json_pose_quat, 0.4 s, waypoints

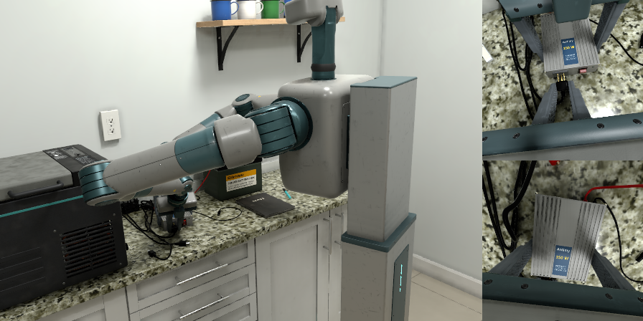R 655 13 19, 0 0 -100, -53 -85 0, 108. L 595 79 25, 47 -29 -83, -53 -85 0, 24. Base. Camera -494 1108 694, 58 -77 -28, -80 -59 -4
{"right": {"position": [0.655, 0.013, 0.019], "rotation": [0.000, -0.961, 0.276, 0.001], "gripper": 0.108}, "left": {"position": [0.595, 0.079, 0.025], "rotation": [0.080, 0.920, -0.264, 0.278], "gripper": 0.024}, "base": [0.000, 0.000, 0.000]}

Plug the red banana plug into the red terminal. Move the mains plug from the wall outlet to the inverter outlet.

{"right": {"position": [0.651, 0.015, 0.015], "rotation": [-0.001, -0.961, 0.277, 0.001], "gripper": 0.098}, "left": {"position": [0.612, 0.071, 0.019], "rotation": [0.081, 0.920, -0.262, 0.281], "gripper": 0.001}}
